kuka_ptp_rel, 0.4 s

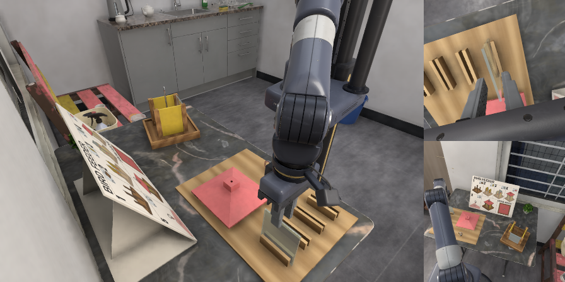R joints -28 65 46 0 69 -58, 610 294 130, 0 -1 -100, 100 -7 0, 24. Torso joints 528. Base. Camera 925 451 545, -54 -62 -57, -74 68 -4

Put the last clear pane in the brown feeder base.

PTP_REL {A1 -0.04, A2 2.17, A3 -0.49, A4 -0.03, A5 -1.59, A6 0.05}
GRIP(15.8)
